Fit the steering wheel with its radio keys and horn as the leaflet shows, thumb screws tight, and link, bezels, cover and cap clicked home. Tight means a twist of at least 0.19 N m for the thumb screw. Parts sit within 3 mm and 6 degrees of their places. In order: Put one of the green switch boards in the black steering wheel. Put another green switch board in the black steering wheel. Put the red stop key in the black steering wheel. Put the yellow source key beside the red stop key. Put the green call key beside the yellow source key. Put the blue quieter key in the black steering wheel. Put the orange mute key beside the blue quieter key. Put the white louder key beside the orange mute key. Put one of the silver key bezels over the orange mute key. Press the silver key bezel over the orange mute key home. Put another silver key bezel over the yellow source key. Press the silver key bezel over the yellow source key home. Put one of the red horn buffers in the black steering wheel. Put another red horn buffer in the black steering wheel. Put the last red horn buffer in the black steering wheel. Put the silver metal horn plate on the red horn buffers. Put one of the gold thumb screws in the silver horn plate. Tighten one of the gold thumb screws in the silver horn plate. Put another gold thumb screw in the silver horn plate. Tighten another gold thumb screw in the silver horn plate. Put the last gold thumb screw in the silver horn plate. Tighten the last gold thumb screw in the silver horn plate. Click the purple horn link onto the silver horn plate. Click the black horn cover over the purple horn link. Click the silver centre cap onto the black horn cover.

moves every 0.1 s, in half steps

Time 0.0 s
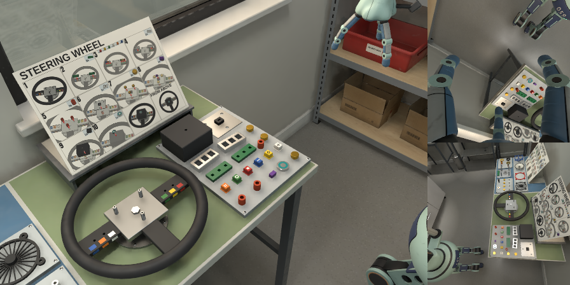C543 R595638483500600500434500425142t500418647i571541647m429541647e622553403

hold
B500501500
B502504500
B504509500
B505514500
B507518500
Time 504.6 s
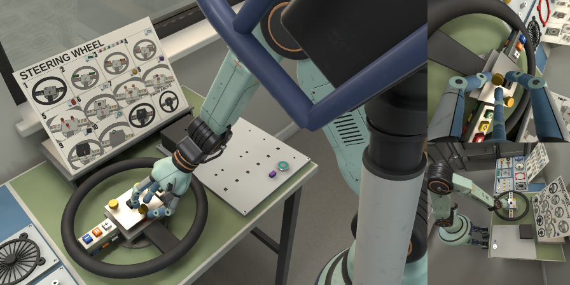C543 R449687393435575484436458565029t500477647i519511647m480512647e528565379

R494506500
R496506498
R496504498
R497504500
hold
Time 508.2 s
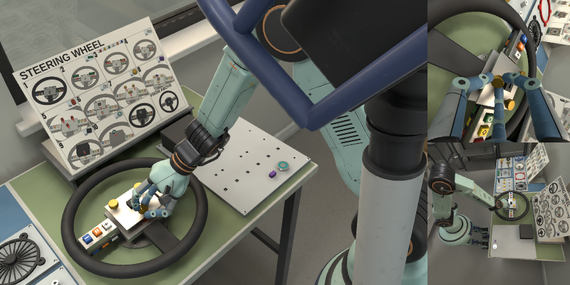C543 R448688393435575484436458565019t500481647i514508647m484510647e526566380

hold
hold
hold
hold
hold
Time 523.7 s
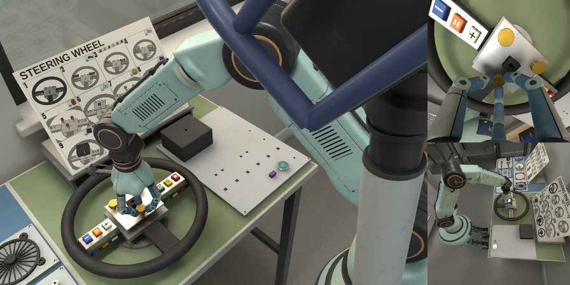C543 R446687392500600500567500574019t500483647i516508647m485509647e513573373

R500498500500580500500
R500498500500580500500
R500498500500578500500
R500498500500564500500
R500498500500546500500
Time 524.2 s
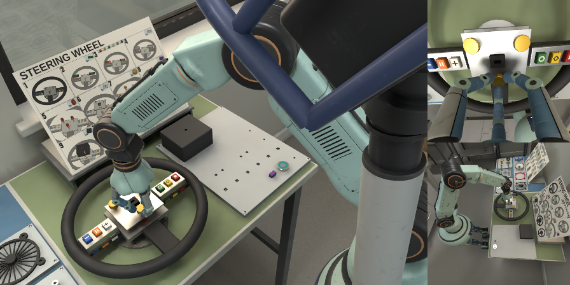C543 R446687392500600500599500514019t500482647i516508647m485508647e513573373

R500498500500526500500
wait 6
R500496500
hold
hold
Rt500506497i492496496m507495496
Rt500502499i497499499m502498499
Rt500499500i501501500m499501500
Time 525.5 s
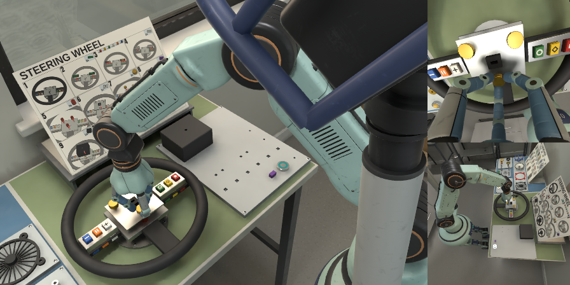C543 R446687392500600500600500503020t500482647i516509647m484509647e513573373

Rt500497500i503502500m497502500
Rt500496500i503502500m497502500
hold
Rm498501500
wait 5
R500502500
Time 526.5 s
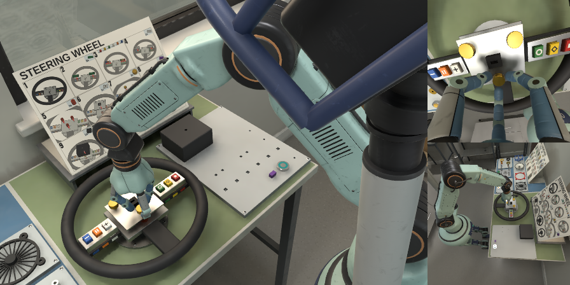C543 R446687392500600500600500502029t500478647i519511647m480511647e513573373

hold
hold
hold
R500498500
R500494500500498500500m501500500
R500494500500488500500
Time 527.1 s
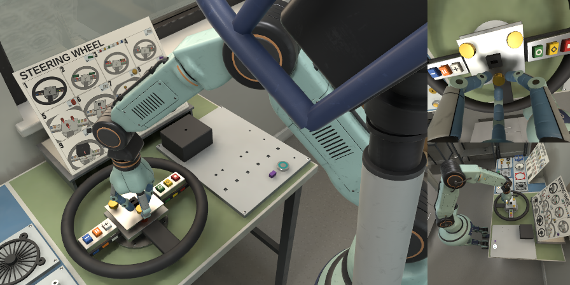C543 R446686392500600500600500504029t500478647i519511647m481511647e513572373

R500494500500472500500
R500496500500454500500
R500500500500436500500
R500502500500418500500
R500500500500406500500
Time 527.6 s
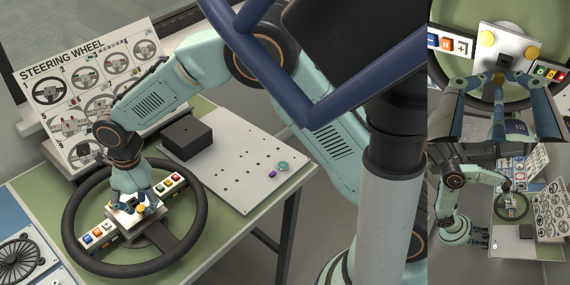C543 R446686393500600500582500558028t500478647i519511647m481511647e514572372

R500500500500400500500
R500500500500398500500
R500500500500398500500
R500500500500400500500
R500500500500398500500
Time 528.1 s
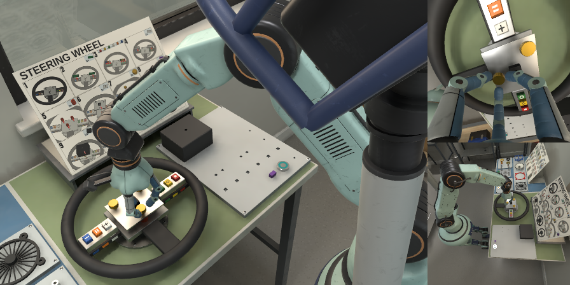C543 R446686392500600500511500599028t500478647i519511647m481511647e514572372

R500500500500398500500
R500500500500400500500
R500500500500400500500
R500500500501400499500
R500500500501398499500
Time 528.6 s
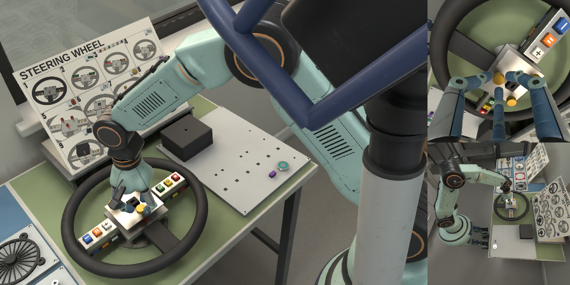C543 R446686392500600501419499559028t500478647i519511647m481511647e514572372

R500500500499398499500
R500500500499400499500
R500500500500400500500
R501500499500398500500
R501500499500398500500
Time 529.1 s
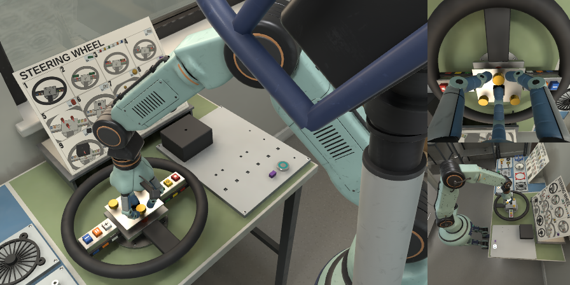C543 R446686392500600500402500478028t500478647i519511647m481511647e514572373

R500500500500398500500
R499500501500398500500
R499500501501398499500
R500500500501398499500
R501500499500398500500
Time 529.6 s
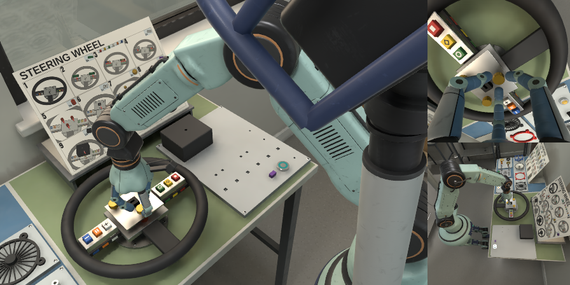C543 R446686392500600500470500405028t500478647i519511647m481511647e513572372

R500500500500398500500
R500500500500400500500
R500500500500400500500
R500500500500400500500
R500500500500412500500
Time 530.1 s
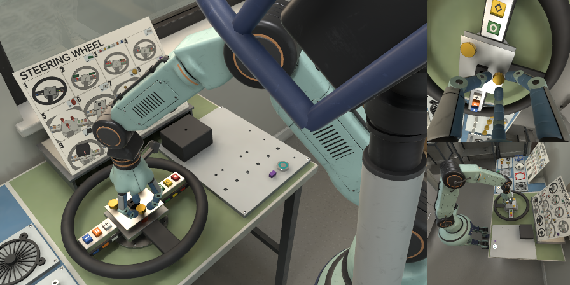C543 R446686392500600500558500419028t500478647i519511647m481511647e514572372

R500500500500424500500
R500500500500444500500
R500502500500464500500
R500504500500482500500
R500506500
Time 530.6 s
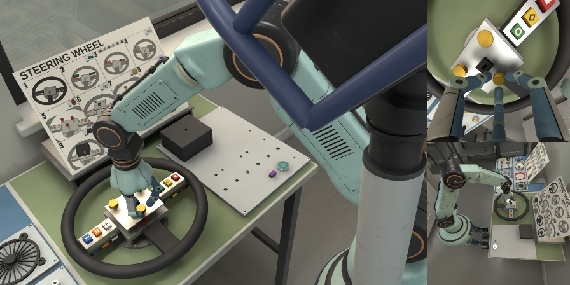C543 R446686392500600500584500446028t500478647i519511647m481511647e513572373

R500506500
R500504500
R500502500
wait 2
Rt500505500i494497499m505497499
hold
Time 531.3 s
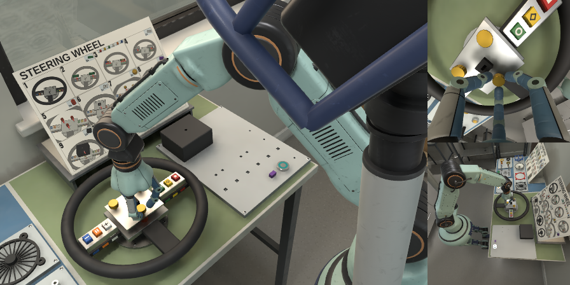C543 R446687392500600500584500446023t500480647i517510647m483510647e513573373

Rt500505500m505497500
Rt500501500i499499500m501499500
Rt500504498i495497497m505497497
Rt500507496i491494495m509495495
Ri491495495
Rm508495496
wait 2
R500500500500518500500
R500500500500540500500
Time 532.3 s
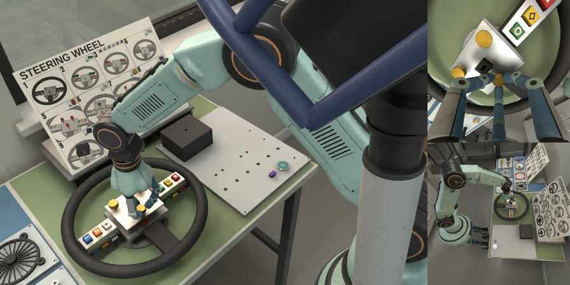C543 R446687392500600500583500445019t500482646i515509646m485509646e513573373

R500498500500562500500
R500498500500580500500
R500500500500588500500
R500500500500588500500
R500500500500590500500
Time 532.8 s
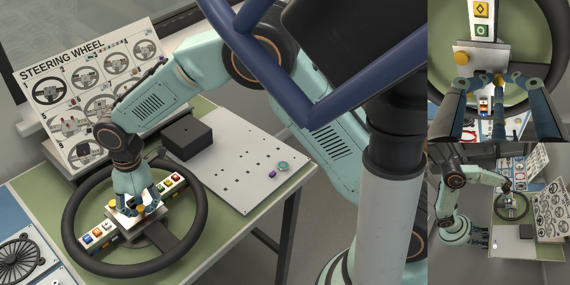C543 R446687392500600500531500405019t500482646i515509646m485509646e513573373

R500500500500588500500
R501500501500590500500
R500498500500590500500
R500498500500590500500
R500498500500590500500
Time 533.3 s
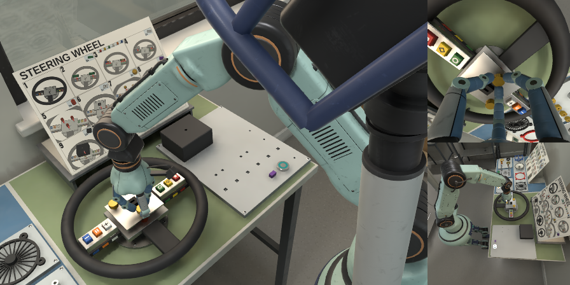C543 R446687392500600500443500418019t500482646i515509646m485509646e513573373

R501498499500588500500
R501498499500590500500
R501498501500588500500
R503498500500590500500
R501498499500592500500
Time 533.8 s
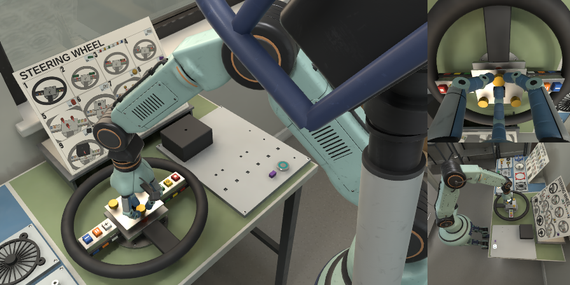C543 R446687393500600500401500487019t500482646i515509646m485509646e513573373

R500498500500590500500
R500500500500590500500
R501498499500588500500
R501498499499590501500
R500500500500588503500
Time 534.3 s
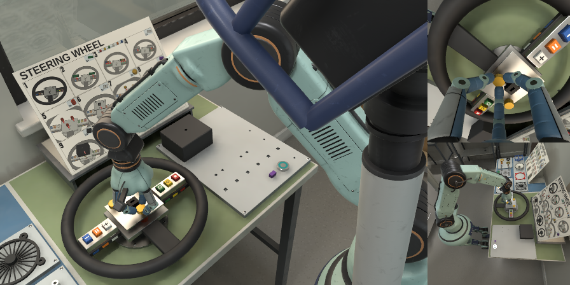C543 R446687393500600500419500559019t500482646i515509646m485510646e513573373

R500498500501588501500
R500498500500588500500
R500500500500590500500t500505498i491497496m508493495
R500500500500590500500
R500500500500590500500
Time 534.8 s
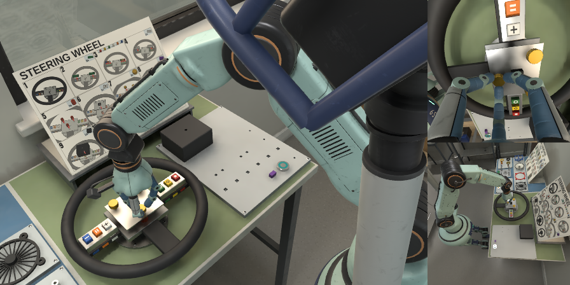C543 R446687393500600500498500600019t500482646i515509646m485509646e513573373

R500498500500588500500
R500498500500590500500
R500498500500590500500
R500498500500588500500
R500500500501590501500
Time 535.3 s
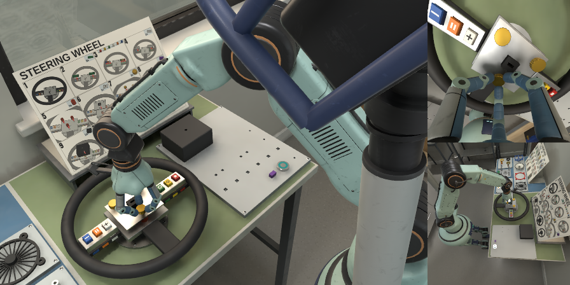C543 R446687393500600500572500569019t500482646i515509646m485509646e513573373

R500500500501590501500
R500498500500588500500
R500498500500570500500
R500498500500550500500
R500498500500528500500t500504498i493497497m507496496
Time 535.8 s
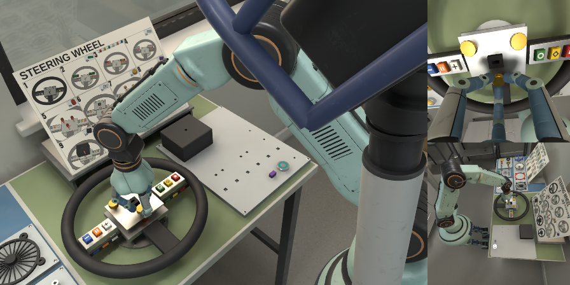C543 R446687393500600500600500507019t500482646i515509646m485509646e513573373

Rt500503499i494498498m506496497
hold
hold
Rt500504499
Rt500503499i496498498m505497498
Rt500501499i499499499m502499499
Rt500499500i501501500m499500500
Rt500497500i502502500m497501500
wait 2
Ri502500500m499501500
hold
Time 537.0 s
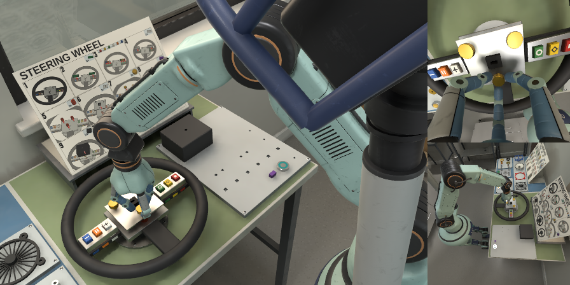C543 R446687393500600500600500503027t500479646i519511647m481511647e513573373

Ri501500500
hold
Rt500499500
hold
R500498500
R500496500500498500500
R500494500500488500500
R500494500500474500500
R500496500500454500500
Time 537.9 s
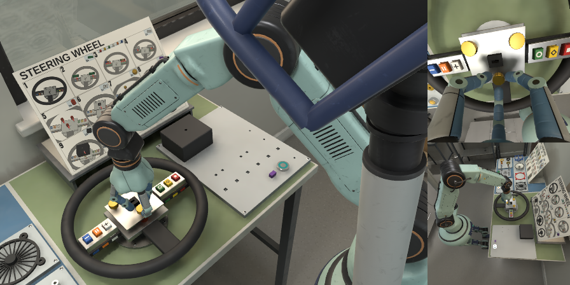C543 R446686393500600500599500512028t500478646i519511647m481511647e514572373

R500498500500434500500
R500500500500416500500
R500500500500406500500
R500500500500400500500
R500500500500398500500
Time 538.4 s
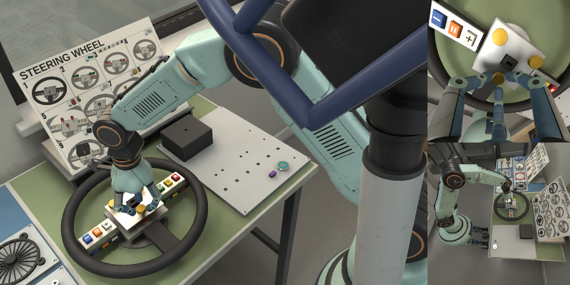C543 R446686393500600500562500578028t500478646i519511647m481511647e514572372

R500500500500398500500
R500500500500400500500
R500500500500398500500
R500500500500400500500
R500500500501400499500
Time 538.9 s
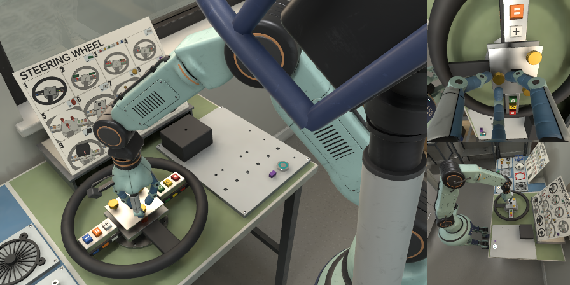C543 R446686393500600500474500596028t500478646i519511647m481511647e514572372

R500500500501398499500
R500500500500398500500
R500502500499400499500
R500500500499398499500
R500500500500400500500
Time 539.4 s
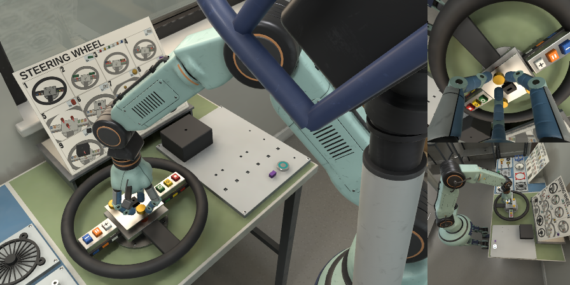C543 R446686392500600500406500534028t500478646i519511647m481511647e514572373

R500500500500400500500
R500500500500398500500
R500500500500396500500
R500500500501396499500
R500500500501400499500
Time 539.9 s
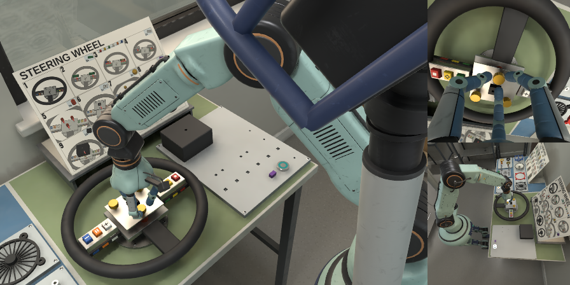C543 R446686392500600500413500451028t500478646i519511647m481511647e514572373

R500500500500400500500
R500500500500398500500
R500500500500398500500
R500500500500400500500
R500500500500398500500
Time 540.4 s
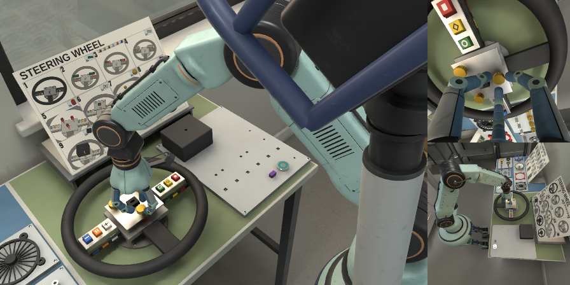C543 R446686392500600500489500401028t500478646i519511647m481511647e514572373

R500500500500400500500
R500500500500400500500
R500500500500412500500
R500500500500426500500
R500500500500444500500
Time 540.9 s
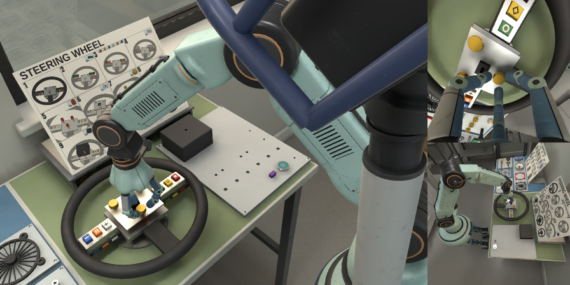C543 R446686392500600500573500432028t500478646i519511647m481511647e514572373

R500500500500462500500
R501502499500482500500
R501506499
R500506500
R500506500
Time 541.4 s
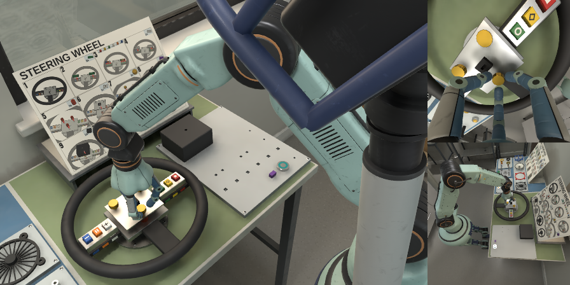C543 R446687392500600500584500446028t500478646i519511647m481511647e513572373

hold
hold
hold
Rt500505500i496498500m504498500
hold
Rt500505500i496498500m504498500
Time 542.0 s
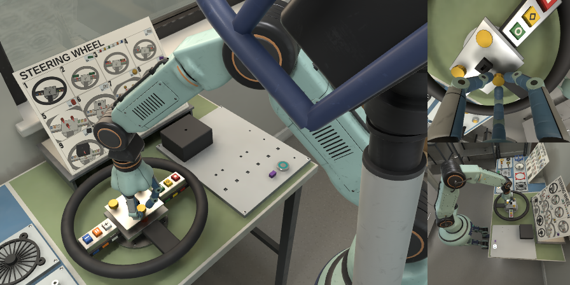C543 R446687392500600500584500446021t500481647i516509647m484509647e513573373

Rt500499500i495497500m504497500
R500500500t500502499i497498499m502498499
Rt500506497i494496496m506496496
Rt500509496i492495495m508496495
Rt500508497
hold
R500500500500504500500
R500500500500520500500
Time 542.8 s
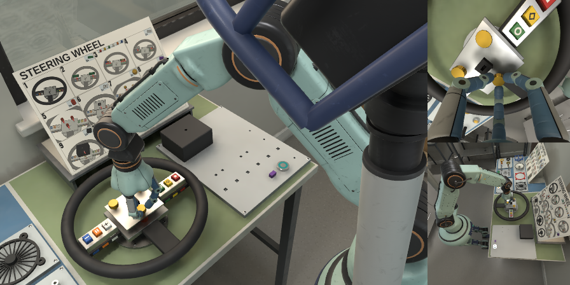C543 R446687392500600500582500443019t500482646i515509646m485509646e513573373

R500500500500540500500
R500500500500564500500
R500500500500580500500
R500500500500588500500m506494496
R500500500500590500500
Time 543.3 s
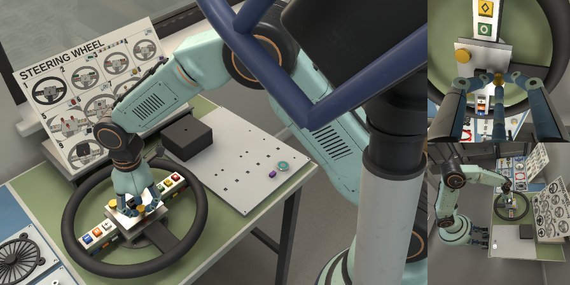C543 R446687392500600500529500404019t500482646i515508646m485509646e513573373

R500500500500588500500
R500500500500590500500
R500500500500590500500
R501500501500590500500
R501500501500590500500
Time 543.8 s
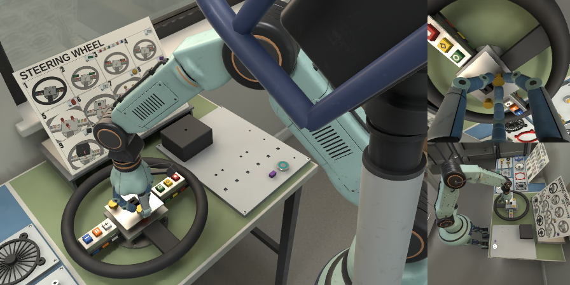C543 R446687392500600500449500414019t500482646i515509646m485509646e513573373

R500500500500590500500
R500500500500590500500
R500500500500588500500
R500500500499588501500
R500500500499590501500
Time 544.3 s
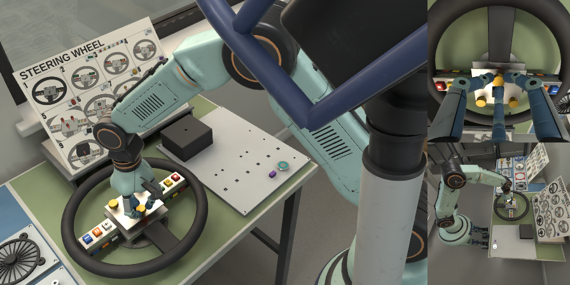C543 R446687392500600500402500480019t500482646i515509646m485509646e513573373

R500498500500590500500
R500500500500590500500
R500500500500590500500
R500500500500592500500
R500500500500588500500
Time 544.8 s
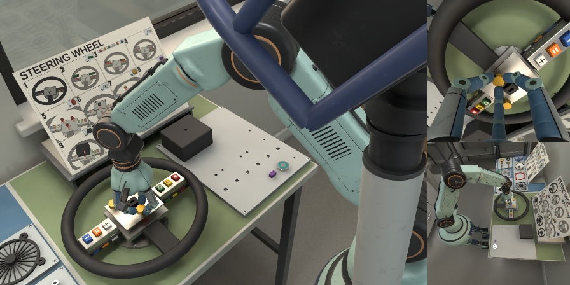C543 R446687393500600500420500560019t500482646i515509646m485509646e513573373

R500500500500590500500
R500500500500588500500i491496496m506494497
R500500500501590501500
R500500500501590501500
R501500499500590500500
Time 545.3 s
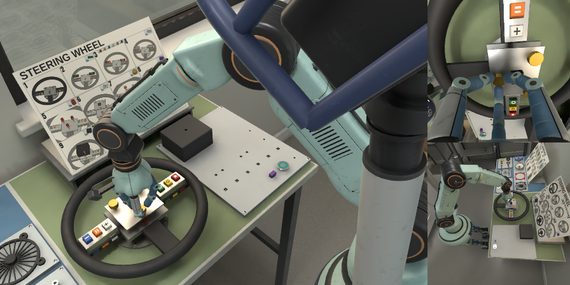C543 R446687393500600501491499600019t500482646i515509646m485509646e513573373

R500500500499590501500
R500500500500590500500
R501500499500588500500
R501500499500590500500
R500500500500588500500
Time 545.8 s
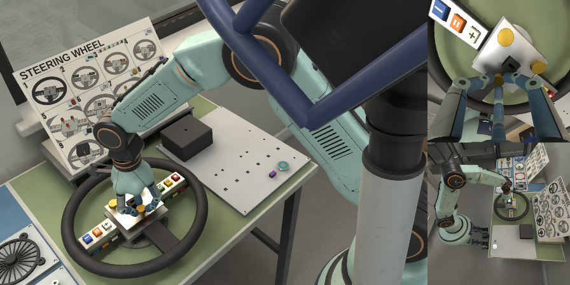C543 R446687393500600500568500574019t500482646i515509646m485509646e513573373

R500500500500590500500
R500500500501590501500
R500500500501586501500
R500500500500570500500
R500500500500550500500
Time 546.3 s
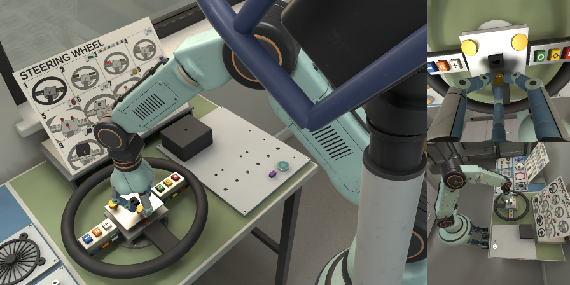C543 R446687393500600500599500513019t500482646i515509646m485509646e513573373

R500500500500526500500
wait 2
Rt500504498i494496497m505496498
Rt500501499i498499499m501499499
Rt500499500i501501500m499501500
Rt500497500i503502500m497502500
hold
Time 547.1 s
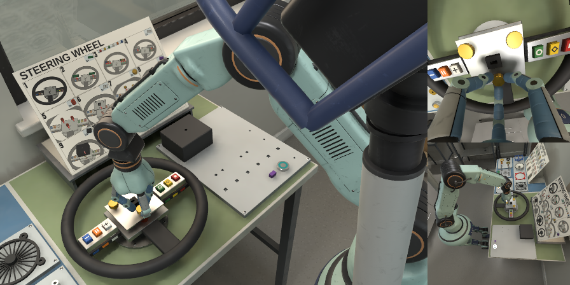C543 R446687393500600500600500502023t500480647i516510647m483510646e513573373

hold
Ri502501500
hold
Ri501500500
hold
Rm499500500
hold
R500496500
R500494500500496500500t500499500
R500494500500486500500
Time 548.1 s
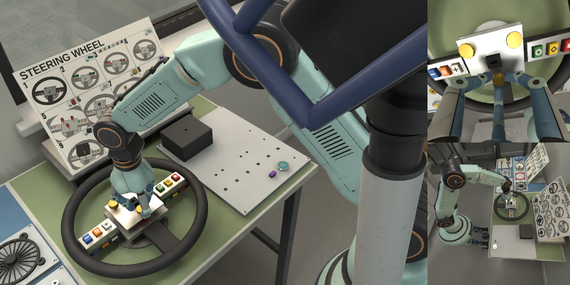C543 R446686393500600500600500503027t500478646i519511646m481511646e513572373

R500496500500472500500
R500498500500452500500
R500500500500434500500
R500500500500416500500
R500500500500406500500
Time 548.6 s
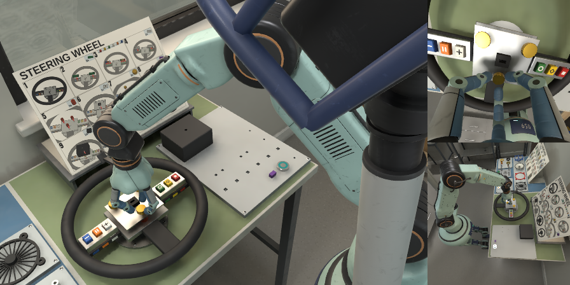C543 R446686393500600500586500551028t500478646i519511646m481511646e514572373

R500500500500398500500
R500500500500398500500
R500500500501400499500
R500500500501400499500
R500500500500400500500
